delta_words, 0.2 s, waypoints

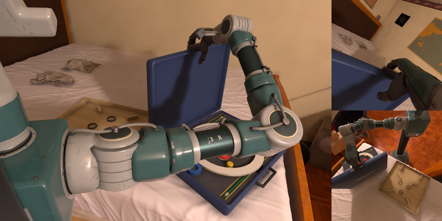R 127 252 824, -17 89 42, -34 -46 82, 72, tips 15 5 125, 24 90 125, 6 92 125, -10 40 66, -21 39 60. Base. Camera 648, 2 53 85, 100 -4 0

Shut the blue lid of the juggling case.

R right 36 up 2 near 38 tipaway 0 close 3t500500500i500499500m500495500r500500500l500500500
